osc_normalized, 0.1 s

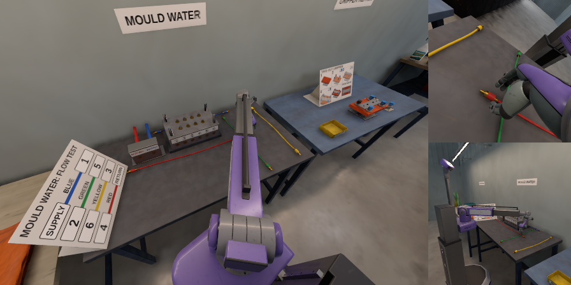R 507 -553 66, 9 -14 -99, -96 24 -12, 35, tips 15 22 122, 23 73 123, 6 73 122, -9 32 78, -18 32 70. Base. Camera 19 121 808, 53 -40 -75, -60 -80 0

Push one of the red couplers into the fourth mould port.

[-0.002, 0.002, -0.005, 0.000, 0.000, 0.000, 0.24, 0.000, 0.000, 0.000, 0.000, 0.000, 0.000, 0.000, 0.000, 0.000, 0.000, 0.000, 0.000, 0.000, 0.000, 0.000, 0.000, 0.000, 0.000]
